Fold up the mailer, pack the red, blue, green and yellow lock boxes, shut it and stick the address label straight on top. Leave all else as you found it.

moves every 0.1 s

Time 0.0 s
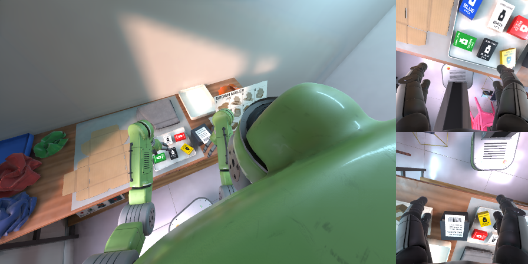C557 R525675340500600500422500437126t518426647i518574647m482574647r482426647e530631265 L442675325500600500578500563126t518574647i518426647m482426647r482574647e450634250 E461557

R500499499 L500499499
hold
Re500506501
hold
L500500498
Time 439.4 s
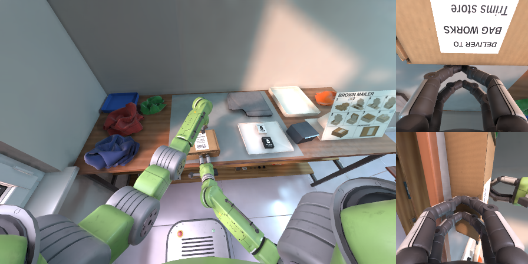C552 R507674340490544589496410544000t518494646i518504646m482505647r482495647e566635229 L501666392495595530401499487000t518504646i518494646m482496646r482506646e474606301 E496552

L500499493
L499500493
L500499493
L500500493
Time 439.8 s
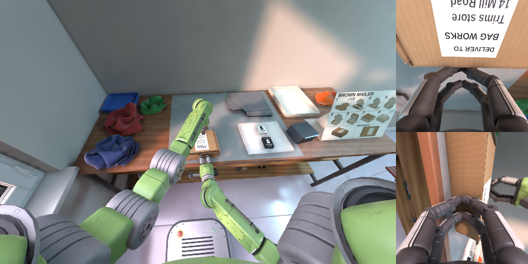C552 R507674340490544589496410544000t518494646i518503646m482505647r482495647e566635229 L502666390496595531401500487000t518504646i518494646m482496646r482506646e474608299 E496552

L500501494
L499501495
hold
R499499501
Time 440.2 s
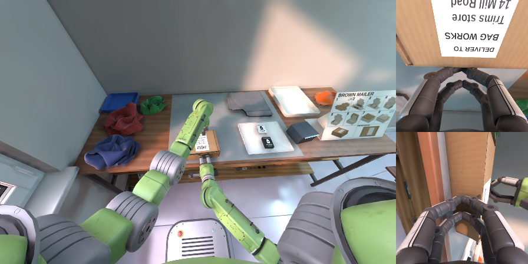C552 R507674340490544589496410544000t518494646i518503646m482505647r482495647e566635229 L502666389496595531401500487000t518504646i518494646m482496646r482506646e474609298 E496552

hold
L499501498
L499501501
R499499499 L498500504
R501498495 L497495507
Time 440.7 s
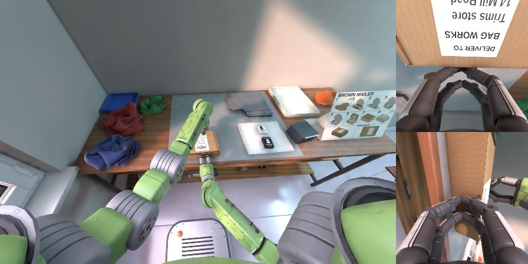C552 R507674340490544589496410544000t518494646i518503646m482505647r482495647e566635229 L502666390495595530401499487000t518504646i518494646m482496646r482506646e474608300 E496552

R502496490t500521488i500470480r500532479 L495488509t500482490i500528484m500526484r500474485
R505492483501501500500t500516491i500477486m500476485r500524485 L492481505t500488493i500520489m500519489r500481490
R508487479501502500500t500506497i500492495m500491495r500509495 L489474500t500497498i500508497m500506497r500492497
R512482484502503500500t500493500i500509500m500508499r500493499 L486471496t500509500i500493500m500491500r500507500
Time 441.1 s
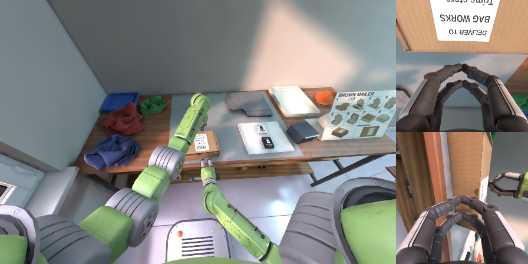C552 R509670333491543590496410543000t518494646i518504646m482505647r482495647e571633226 L499659392496595530401500487000t518505646i518494646m482496646r482506646e473605301 E496552

R515477493503505500500t500498500i500505500m500503500r500497500 L484471495t500504501i500497501m500495501r500503501
R516475499504506500500t500493500i500509500m500508500r500492500 L482475494t500508500i500492500m500491500r500508500
R516475502504506500500t500497501i500505501m500504501r500496501 L479477492t500503501i500496501m500496501r500504501
R516476502504506500500t500492500i500509500m500509500r500491500 L475480490t500508500i500491500m500492500r500508500
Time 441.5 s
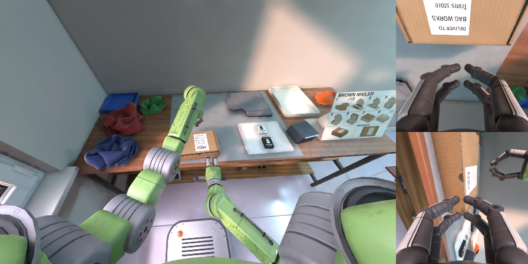C552 R516661333497539592500408539008t518488646i518512646m482512646r482489646e574630224 L492648390496595531401500487008t518513647i518488646m482488646r482512646e469604299 E496552

R516476502504507500500t500498500i500503500m500503500r500497500 L473483489t500502500i500497500m500497500r500503500
R517476503504507499500t500493500i500507500m500508500r500492500 L473486489t500507500i500493500m500493500r500507500
R518476505503507499500t500498500i500503500m500503500r500497500 L472487488499501500500t500502500i500498500m500498500r500502500
R520478506503508499500t500492500i500508500m500508500r500492500 L472488488t500507500i500493500m500493500r500507500
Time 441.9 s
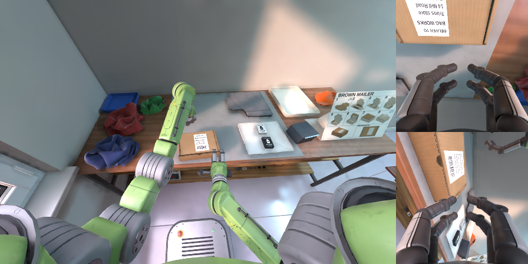C552 R524651335506535594503406535021t518482647i518518646m482518646r482482647e574628221 L481642385496595531401500488020t518519647i518482647m482482646r482518647e464606295 E496552

R520481508503509499500t500498500i500503500m500502500r500497500 L472488488t500502500i500497500m500498500r500502500
R521482510503509500500t500493500i500507500m500507500r500493500 L472488488t500507500i500492500m500493500r500507500
R521482510503508499500t500498500i500503500m500503500r500497500 L472488488t500502500i500497500m500497500r500502500
R521483510503508499500t500492500i500508500m500508500r500492500 L472488488500501500500t500507500i500493500m500492500r500507500
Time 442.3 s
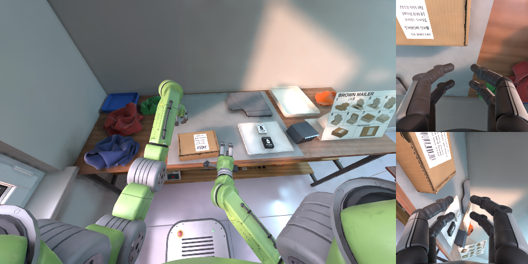C552 R533643339517531593506405531032t518476646i518524646m482524647r482476647e570628220 L469637381496595531401500488032t518524647i518476647m482477647r482523647e458606291 E496552

R521483511503509499500t500498500i500502500m500503500r500497500 L472488488t500501500i500498500m500497500r500503500
R521483511502509499500t500493500i500507500m500507500r500493500 L472488488t500507500i500493500m500493500r500508500
R521483511502509499500t500498500i500502500m500503500r500498500 L473488489t500502500i500498500m500498500r500503500
R522484510502509499500t500493500i500508500m500508500r500493500 L476489490t500507500i500493500m500493500r500507500
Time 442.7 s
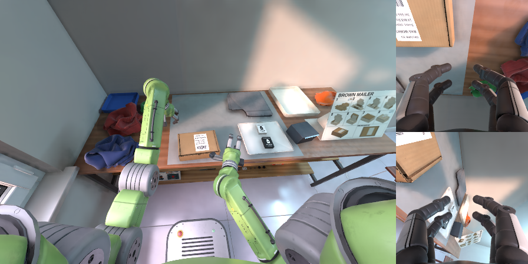C552 R542636344529528591509404527044t518470647i518529646m482530647r482470647e564629221 L458632376497595531401500489042t518529647i518471647m482471647r482529647e453606287 E496552

R521483510503509500500t500498500i500503500m500502500r500498500 L480490492t500502500i500498500m500498500r500502500
R519485509502508500500t500493500i500507500m500507500r500493500 L484493493499501501500t500507500i500493500m500493500r500507500
R516487508502506499500t500498500i500502500m500502500r500497500 L488495494t500510500i500489500m500489500r500511500
R512489506502505499500t500493500i500507500m500507500r500492500 L494497496t500515500i500484500m500484500r500516500
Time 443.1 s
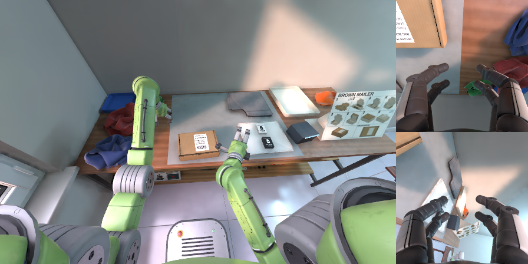C552 R551630348539525589511403523054t518465647i518535646m482535647r482465647e559630225 L451629373496595530400499490055t518536647i518465647m482465647r482535647e451605286 E496552

R509492504501504500500t500489500i500511500m500511500r500489500e493511509 Lt500517500i500482500m500482500r500518500e499508503
R505495502t500484500i500516500m500516500r500484500 Lt500518500i500481500m500481500r500519500
Rt500482500i500518500m500518500r500482500 Lt500518500i500481500m500481500r500519500
R500499499t500482500i500519500m500519500r500481500 Lt500518499i500481499m500481499r500519499e499504501
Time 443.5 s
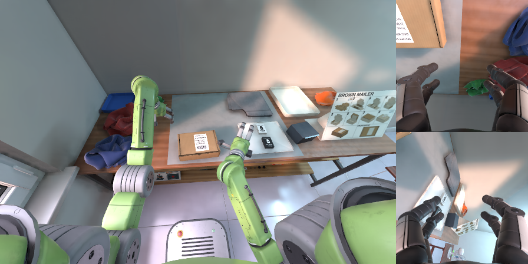C552 R553628349542525587511403522078t518452647i518546647m482547647r482454647e557633227 L450629373496595530401499490093t518555647i518446647m482446647r482554647e451606286 E496552

Rt500481500i500519500m500519500r500481500 Lt500517499i500483499m500483499r500517499
Rt500483500i500519500m500519500r500481500
Rt500490500r500487499 Lt500506500
Rt500494500 Lt500501500
